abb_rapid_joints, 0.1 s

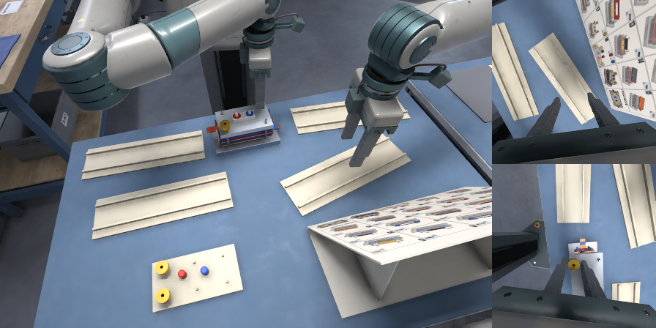R joints 90 -5 -86 125 -88 93 -140, 307 109 115, 0 0 -100, 100 -1 0, 34. L joints 91 60 -85 123 -86 95 -26, 497 312 129, 0 0 -100, 100 2 0, 68. Torso joints 656. Base. Camera 861 98 603, -57 -4 -82, 0 100 -5
T_ROB_R: MoveAbsJ [90.4,-4.8,-86.2,125.2,-87.7,92.9,-139.6], vmax, fine, tool0;
T_ROB_R: g_MoveTo 34.2;
T_ROB_L: MoveAbsJ [91.2,59.9,-84.8,122.9,-86.3,95.0,-25.9], vmax, fine, tool0;
T_ROB_L: g_MoveTo 67.9;
Set_torso [656.3];
Set_base [0.0,0.0,0.0];

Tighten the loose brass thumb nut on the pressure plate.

T_ROB_R: MoveAbsJ [90.0,-4.9,-86.0,125.0,-87.8,93.2,-154.0], vmax, fine, tool0;
T_ROB_R: g_MoveTo 0.2;
Set_base [0.1,0.0,0.0];
